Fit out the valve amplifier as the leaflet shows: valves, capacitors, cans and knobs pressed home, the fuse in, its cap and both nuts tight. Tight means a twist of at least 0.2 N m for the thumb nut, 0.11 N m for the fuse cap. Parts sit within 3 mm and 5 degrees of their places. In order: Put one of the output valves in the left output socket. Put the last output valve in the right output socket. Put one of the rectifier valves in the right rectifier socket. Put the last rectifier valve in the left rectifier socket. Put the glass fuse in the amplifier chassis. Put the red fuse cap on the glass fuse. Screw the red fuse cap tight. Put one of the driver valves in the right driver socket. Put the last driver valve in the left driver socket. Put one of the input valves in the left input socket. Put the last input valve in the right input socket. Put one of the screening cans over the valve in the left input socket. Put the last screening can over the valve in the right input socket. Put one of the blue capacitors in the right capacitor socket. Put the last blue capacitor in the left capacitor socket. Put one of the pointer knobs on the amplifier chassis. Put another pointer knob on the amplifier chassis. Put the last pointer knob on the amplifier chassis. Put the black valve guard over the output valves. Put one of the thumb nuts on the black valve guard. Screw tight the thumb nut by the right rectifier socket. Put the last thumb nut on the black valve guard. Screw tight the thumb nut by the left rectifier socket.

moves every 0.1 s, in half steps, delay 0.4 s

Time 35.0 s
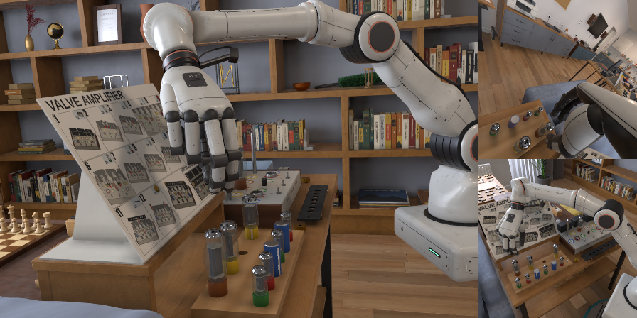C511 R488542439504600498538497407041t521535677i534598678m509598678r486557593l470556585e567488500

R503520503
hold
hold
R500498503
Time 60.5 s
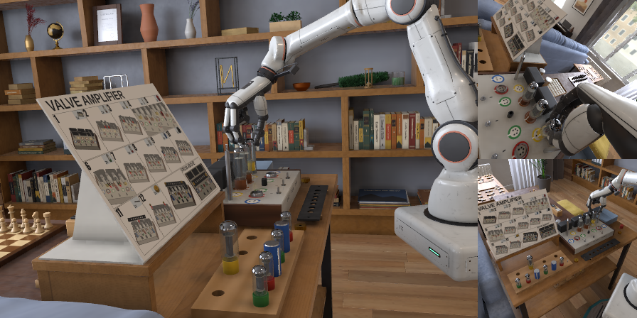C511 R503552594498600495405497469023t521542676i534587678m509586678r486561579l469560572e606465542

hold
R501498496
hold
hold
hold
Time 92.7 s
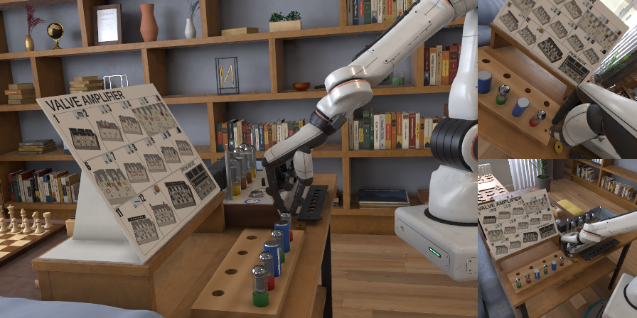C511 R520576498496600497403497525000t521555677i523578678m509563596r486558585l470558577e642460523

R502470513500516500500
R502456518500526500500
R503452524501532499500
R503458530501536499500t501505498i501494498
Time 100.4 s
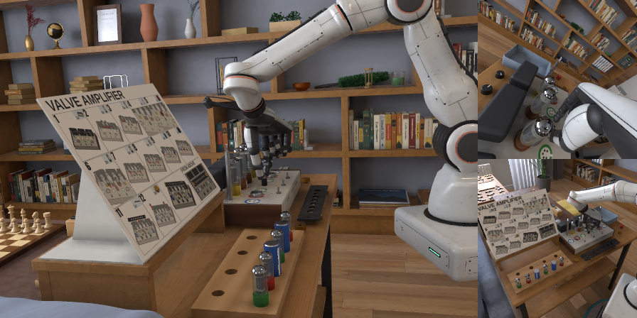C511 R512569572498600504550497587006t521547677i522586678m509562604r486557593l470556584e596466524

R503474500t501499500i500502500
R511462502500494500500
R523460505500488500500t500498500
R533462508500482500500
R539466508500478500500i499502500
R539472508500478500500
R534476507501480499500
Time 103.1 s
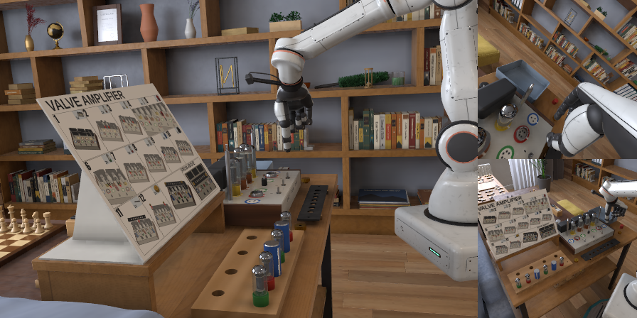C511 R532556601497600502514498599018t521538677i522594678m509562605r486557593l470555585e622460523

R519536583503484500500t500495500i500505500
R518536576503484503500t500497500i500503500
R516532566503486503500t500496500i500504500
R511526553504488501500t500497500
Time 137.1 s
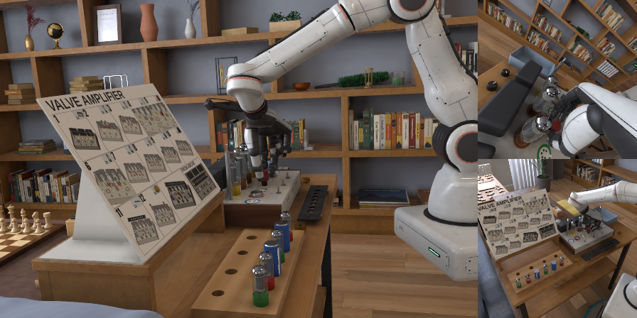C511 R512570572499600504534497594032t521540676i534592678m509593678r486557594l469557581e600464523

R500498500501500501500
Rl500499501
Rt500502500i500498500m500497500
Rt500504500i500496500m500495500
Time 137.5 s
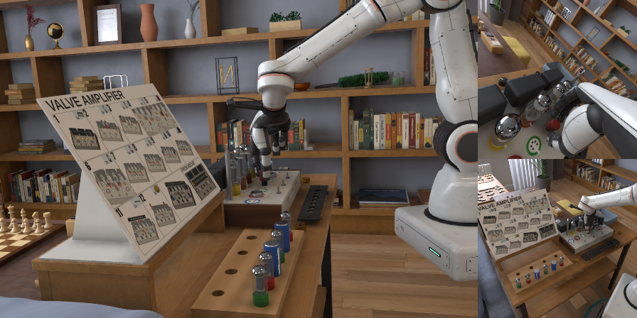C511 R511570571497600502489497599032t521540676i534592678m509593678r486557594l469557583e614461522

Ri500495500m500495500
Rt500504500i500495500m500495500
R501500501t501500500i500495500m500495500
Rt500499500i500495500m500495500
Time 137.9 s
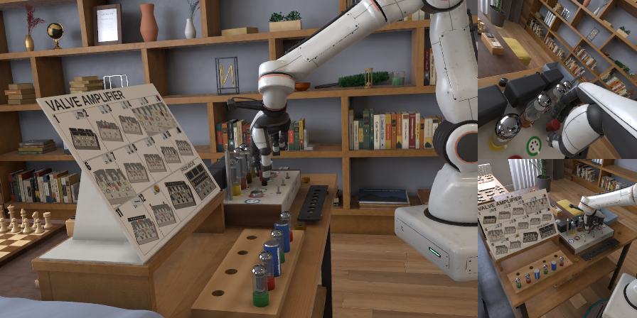C511 R511570571496600503489497599031t521540676i534592678m509592678r486557594l470555584e614461522

Ri500495500m500495500
Rt500499500i499500500m500495500
Rt500503499i499498499m500499499
R501500499500502500500t501509498i499496498m500498498r500500497l501501498
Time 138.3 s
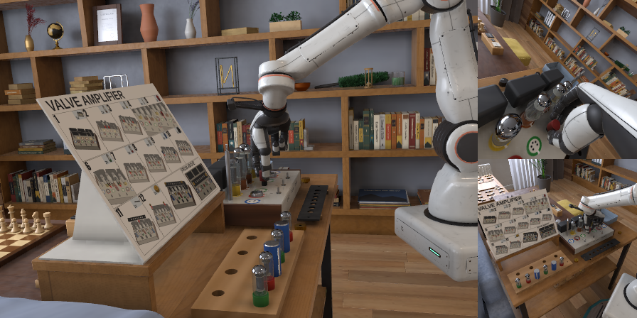C511 R511570571496600503489497599021t521543677i534585678m509585678r486557594l470555584e614461522

R501502499500508500500t501514497i499493498m500496497r500500496l501501496
R501500499500532500500t501510498i499495499r500500496
R500500500500556500500r500500496l501501496
R500500500500564500500t501510498i499494498m499495498r500500496l501501497
R500500500499566499500t502512497i499494498m499494498r500500496l501501497
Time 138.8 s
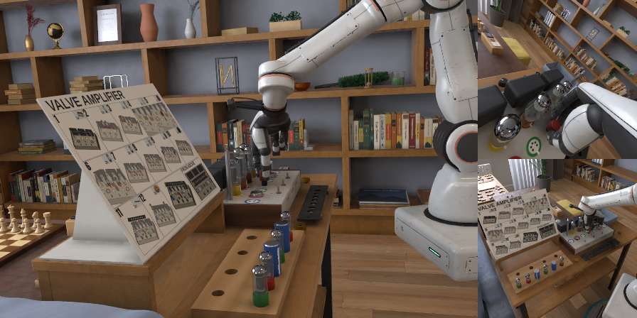C511 R511570571496600503490497599018t521543676i533583678m509582678r486557593l470555584e614461522

R500500500499566499500t502513496i499493497r499501496l500501497
R501500501499562499500t503514496r499501496l500501497
R500500500499538499500r500501496l500501497
R500500500499512499500m500494497r500501496l500501497
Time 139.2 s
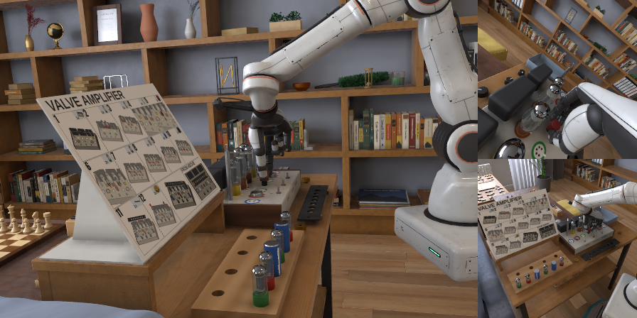C511 R512570571497600504525497597017t520544676i534583678m509582677r486557588l470557579e604463523

hold
R501500501500500500500t503511498i499494499m500495498r499502498
Rt502509498i499495499m500496498l500501499
Rt502507499i499497499m500497499
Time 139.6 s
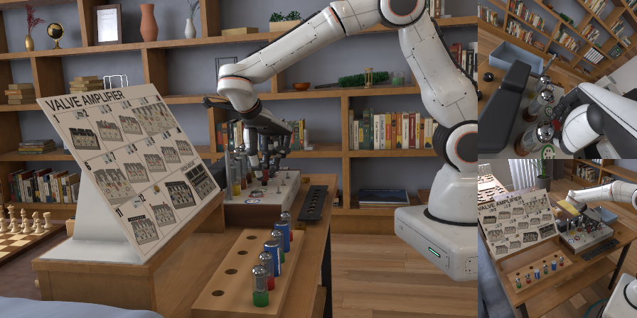C511 R513570572499600505562497578016t520545676i534582678m509582678r486558583l470558575e592468525

Rt501503499i500499499m500499499r500499500l500499500
Rt500500499i500501500m500501500l500499501
Rt500499500i500501500m500501500
Rt500499500i500502500m500502500l501500500
Rt500498500i500503500m500503500
Rt501495500i500507500m500507500r500500502l501499502
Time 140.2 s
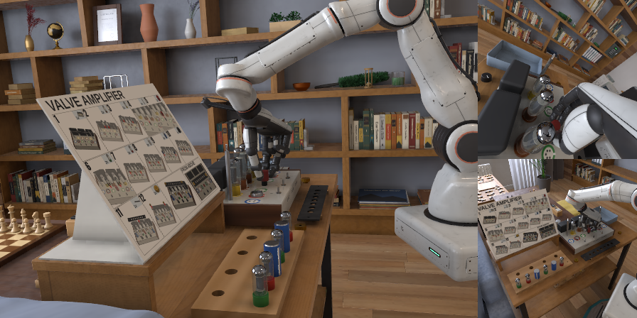C511 R513570572499600505563497578017t520544676i534583678m509582678r486560580l469560572e592468525

Ri500507500m500508500r500499503l500500504
Rt501498500r500499508l500498504
Rt501502500r500499505l502496505
Ri500501500l502497505
Rr500500503l501499504
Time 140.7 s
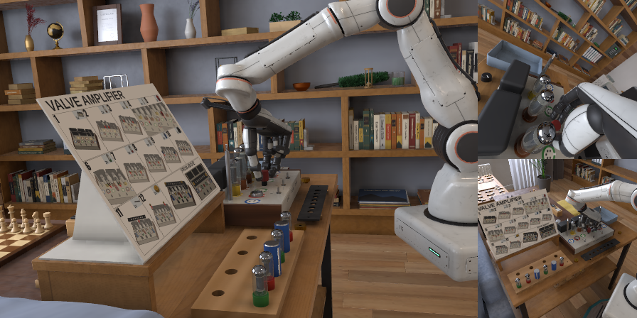C511 R513570572499600505563497578028t520539676i534589678m509588677r486558582l469558574e592468525

R501498501500492500500l500500503
R501496501500456500500r500500503l500500502
R500496500500418500500r500500503l500500502
R503496497500402500500r500500503l500501502
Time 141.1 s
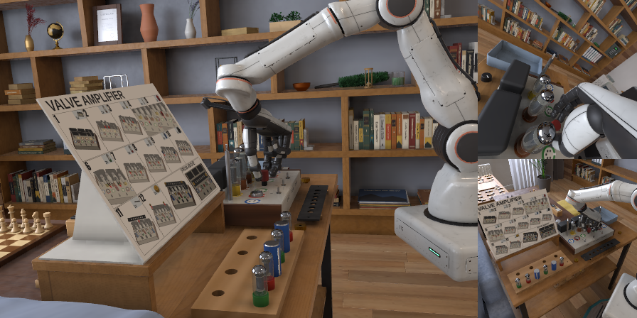C511 R513570572499600505563497578031t521540676i534592678m509593678r486557588l470555580e592468525

R504496498500404503500
R504496498500440503500
Rr500500501
hold
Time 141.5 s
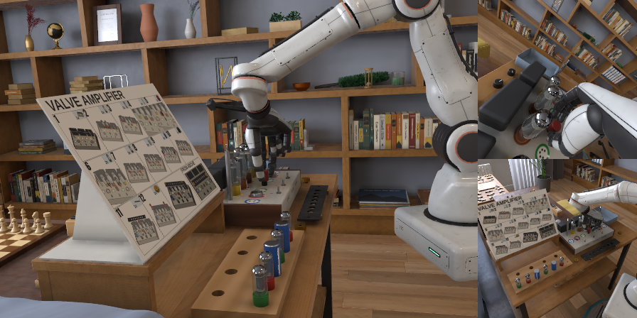C511 R512570572498600504525497597031t521540676i534592678m509593678r486557592l470555583e600464523

hold
R500498500501500501500
Rt500502500i500498500m500498500
Rt500504500i500496500m500496500
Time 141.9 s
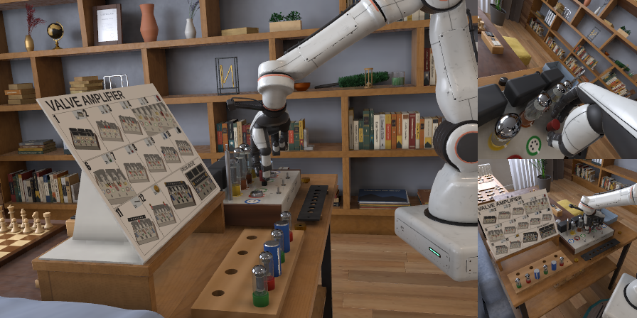C511 R511570571497600502489497599031t521540676i534592678m509593678r486557594l470556584e614461522

Ri500496500m500496500
Rt500503500i500496500m500496500
Rt500498500i500496500m500496500
R501500501i500496500m500496500
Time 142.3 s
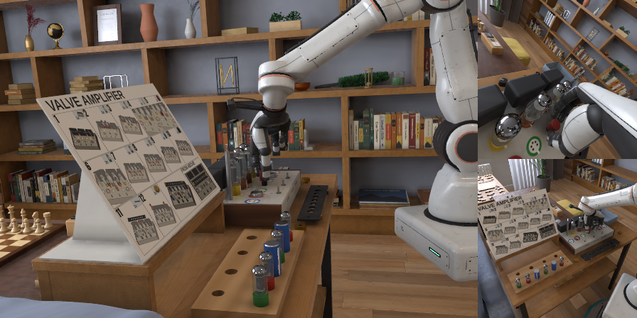C511 R511570571496600503489497599029t521541676i534591678m509592678r486557594l470556584e614461522

Ri500495500m500496500
Ri500495500m500496500
Ri499500500m500496500
Ri499501500m500495500
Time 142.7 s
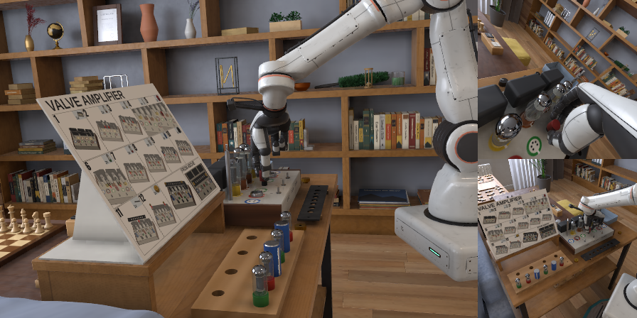C511 R511570571496600503489497599023t521543676i534587678m509587678r486557594l470556584e614461522

Rt500505499i499496499m500498499r500500499
Rt501511498i499493498m500497498r500500496l501501496
Rt501515496i499491497m499494496
R501500499500502500500t501511497i499493497m499495497r500500496l501501496
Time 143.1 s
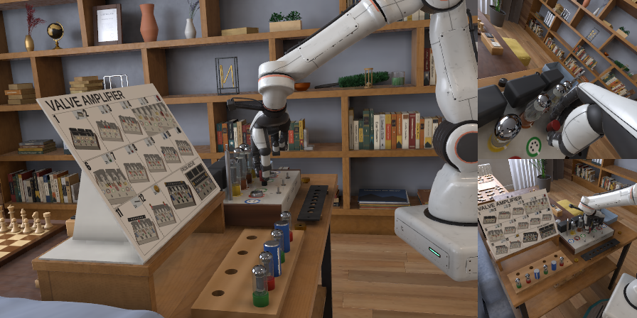C511 R511570571496600503489496599021t521541676i534584678m509582678r486557594l470556584e614461522

R501500499500508500500t501508498i499494498m500496498r500500496l501501497
R501500501500530500500m500497499r500500496l500501497
R501500501500554500500r500501496l500501497
R500500500500566500500t501509498r500501496l500501497
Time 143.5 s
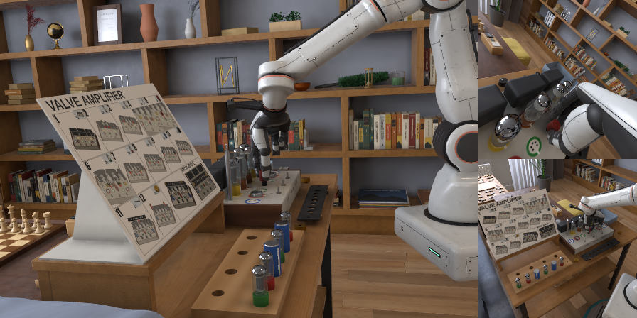C511 R511570571496600503490496599017t521544676i534582678m509581677r486557590l470557581e614461522

R500500500499568499500t502511497i498493498m500496498r500501496l500501497
R500500500499568499500t502512497i498492498m500495498r500501496l500501497
R500500500499562499500t502513497l500501497
R500500500499538499500r499502498
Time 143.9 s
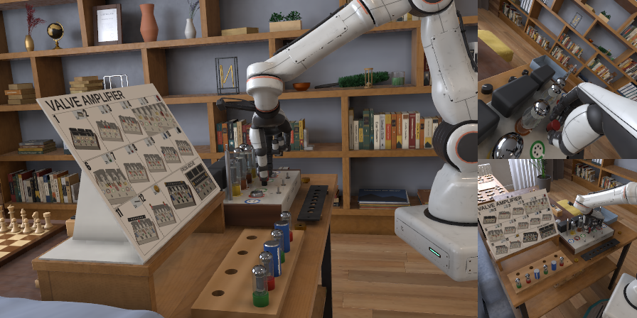C511 R512570571497600504518496598017t521543676i534582678m509581677r486558585l470558577e608462522

Rt503513497
hold
Rr500502499
Rt502510498i499494498m500496499r500501499
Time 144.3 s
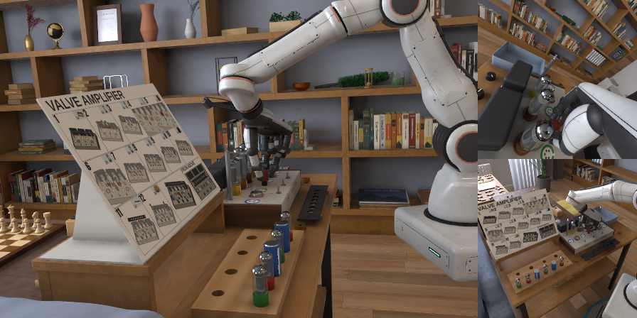C511 R513570572499600505561497579017t520544676i534582678m509581677r486559581l469559573e594467525

Rt501503499i500498499m500499499
Rt500499500i500501500m500501500r500499500
Rt500499500i500501500m500501500
Rt500498500i499502500m500502500
Rt500498500i500502500m500503500
Rt500495500i500507500m500508500r500499502l500499502
Rt501496500i500509500m500510500r500496504
Rt501499500i500506499m500506500r500498508l501497507
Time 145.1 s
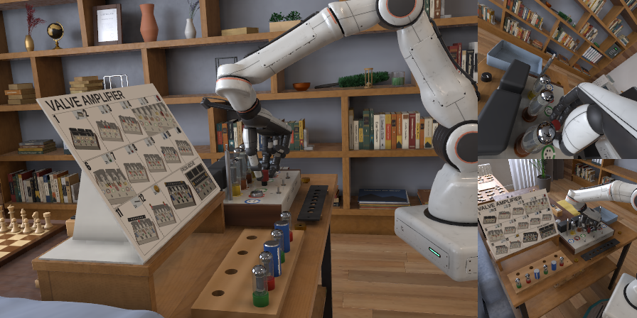C511 R513570572499600504563497578020t520542676i534584678m509583678r486560580l469560572e592468525

Rt501502501i500502500l501498504
Rr500499505l501498507
Rt501502500r500500503l501499506
R501496501500494500500r500500503
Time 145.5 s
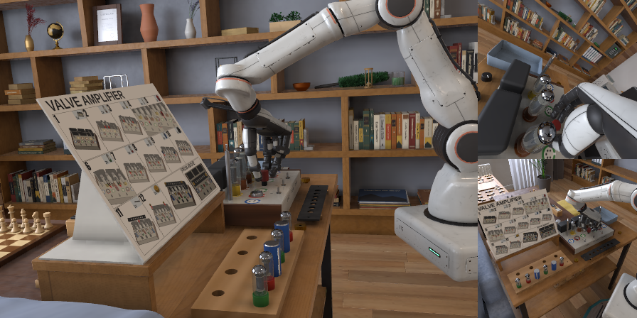C511 R513570572499600504563497578033t520538676i534592678m509592677r486557583l469558574e592468525

R501496501500456500500r500500503
R501498501501418501500r500500503l500500501
R504496498501400501500
R503496497500404503500
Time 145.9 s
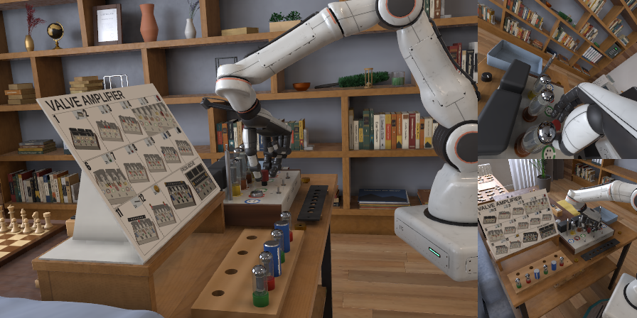C511 R513570572499600504562497578031t521540677i534593678m509593677r486557590l470555583e592468525

R503496497500440503500
hold
hold
hold
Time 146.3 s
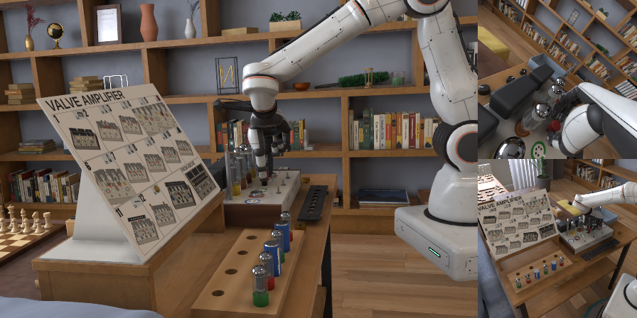C511 R512570571498600504516497599031t521541676i534593678m509593677r486557593l470555584e606463523

hold
Rt500502500i500496499m500498500
Rt500504500i500494499m500496500
Ri500495500
Rt500504500i500497500m500496500
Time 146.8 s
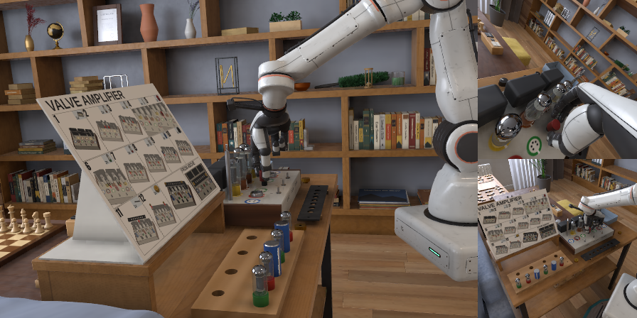C511 R511570571496600503490497599031t521541676i534593678m509593677r486557593l470555585e614461522

Rt500499500i500496500m500496500
Ri500496500m500496500
Ri500496500m500496500
R501500501i500501500m500496500
Rm500496500
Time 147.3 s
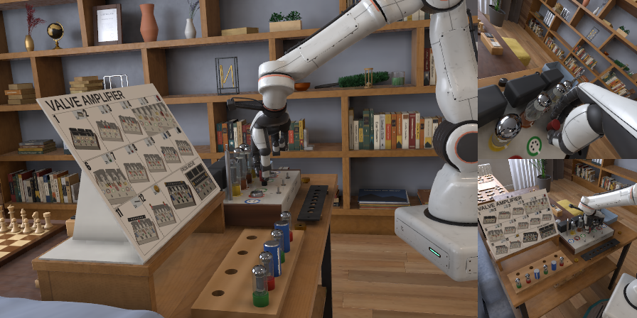C511 R511570571496600503490497599023t522544677i534587678m509588677r486557593l470555585e614461522

Rt500501500i500499500m500501500
R501500499500508500500t500507499i499495499m500499499r500501499l500500499
R501500499500532500500t501509498i499494499m500497499r500500496l501500496
R500500500500554500500m500497499r500500496
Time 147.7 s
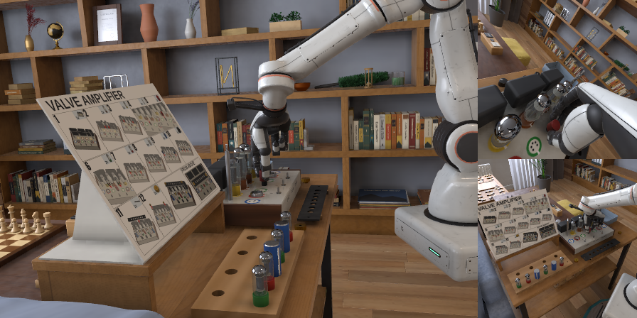C511 R511570571496600503490497599020t521542677i534584678m509583678r486557593l470555585e614461522

R500500500500564500500t501508498m500497499r500500496l501501496
R500500500499566499500t501509497i499495498m500497498r500500496l501501496
R500500500499566499500t502511497i499494498m500496498r500500496
R499500501499562499500t502512497i499493498m500495498r500501496l500501497
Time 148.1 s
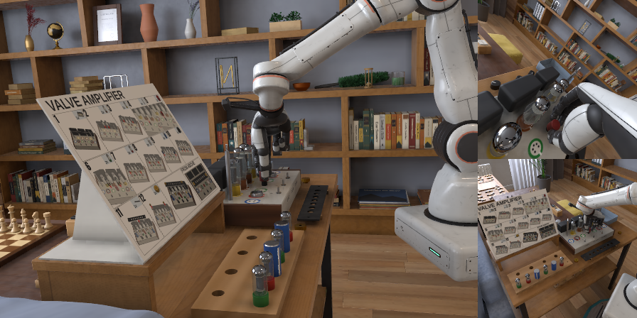C511 R512570571496600503501497600018t521544676i534583678m509583678r486557592l470556583e611461522

R500500500499538499500t503514497r499501496l500501497
Rr499501496l500501497
R501500501500502500500l500501497
Ri498493497m499494497r500502498l500501498
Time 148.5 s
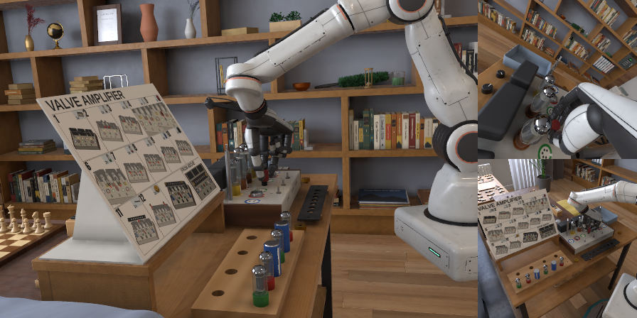C511 R513570571498600505554497584017t520544676i534583678m509582677r486557586l471557577e597466524

hold
Rt503510497i499495498m500496498r500501499l500501499
Rt501503499i500498500m500499500r500499500l500500501
Rt500499500i500500501m501501500r500499501
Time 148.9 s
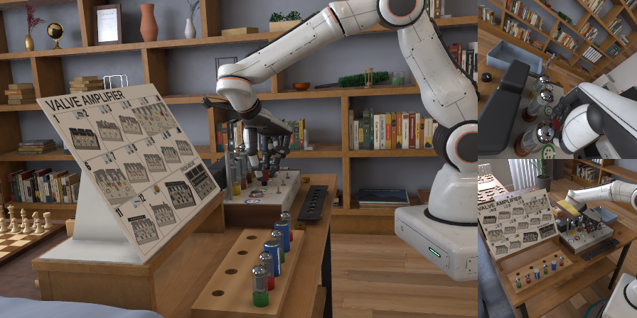C511 R513570571499600505563497578016t520545676i534583678m509582677r486558582l470558574e592468525

Rt500499500i500501500m500502500
Rt500499500i500502500m500502500
Rt500498500i500503500m500503500
R500498500t500495500i500508500m500508500r500499502l501499501
Rt501495500i500508500r500499503l500499502
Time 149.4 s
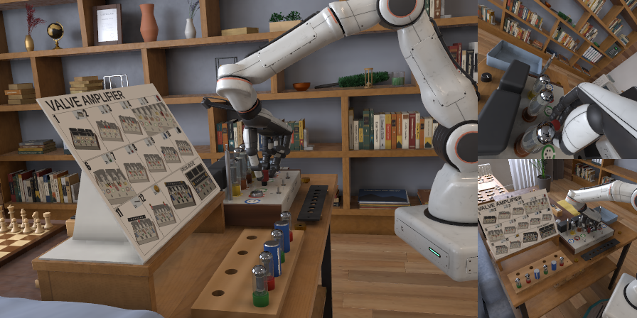C511 R513570572499600505563497578018t520543676i534583678m509583677r486558581l469559574e592468525

Rt501498500m500505501r499501506l501497505
Rt501502500m500502501r499501506l501498508
Rr500500504
Rr500500503
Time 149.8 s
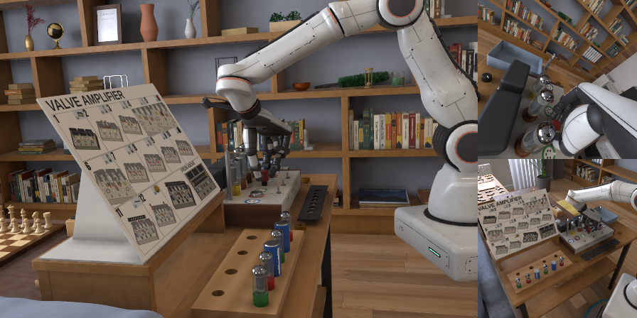C511 R513570572499600505563497578025t520540676i534587678m509587677r486558582l469558574e592468525

R503498500500492500500r500500503l500500502
R501498501500456500500i499500500r500500503
R501498501500418500500r500500503
R503496500500402500500r500499502
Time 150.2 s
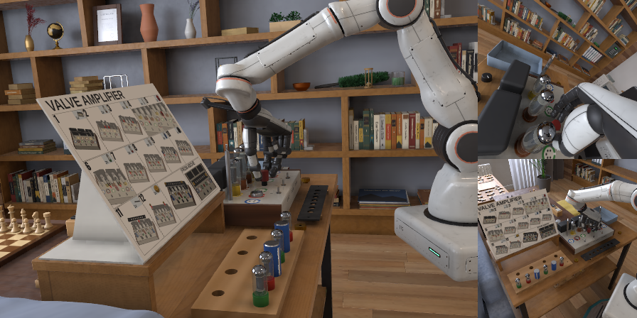C511 R513570572499600505563497578031t521540676i534593678m509592678r486558589l470556583e592468525

R504496498501406501500
R504496498500442503500
R503496497500482503500
R500498500
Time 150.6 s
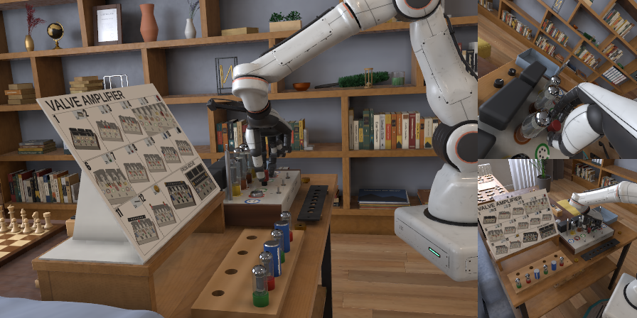C511 R512570571498600503525497597031t521540676i533593678m509592678r486558593l470556584e600464523

R501498501501500501500
R501498501
Rt500502500i500496500m500497500
Rt500504500i500494500m500495500
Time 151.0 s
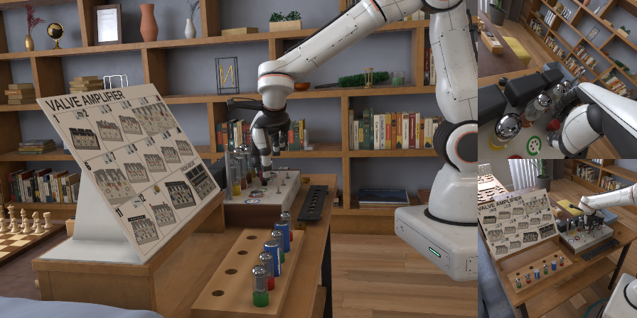C511 R511570570497600503489497599031t521540676i533593678m509592678r486557594l470556584e614461522

Rt500504500i500494500m500495500
Rt500504500i500494500m500495500
Rt500499500i500494500m500495500
Ri500494500m500495500
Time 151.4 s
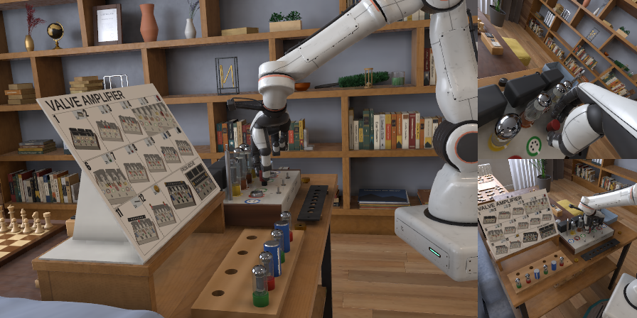C511 R511570571496600503489497599028t521541676i533591678m509591678r486557594l470556584e614461522

Ri500499499m500495500
R501500499500502500500m500495500
R501502499500508500500t500503500i500495499m500499499
R501502499500530500500t501509498i499492498m500497497r500501498l501500498
